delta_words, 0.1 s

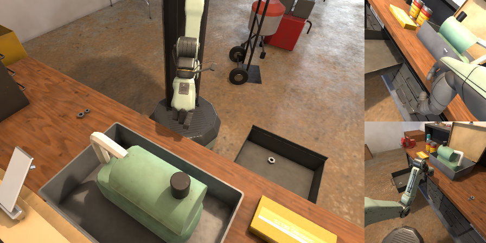R 32 613 548, 0 100 -1, -12 -1 -99, 25, tips 22 26 128, 22 87 131, 8 53 90, -13 48 80. Camera 920, 2 75 66, 100 -3 0

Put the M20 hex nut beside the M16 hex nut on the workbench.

R right 33 down 9 near 1 ccw 9 open 1t500500500i500500500m500500500r500500500
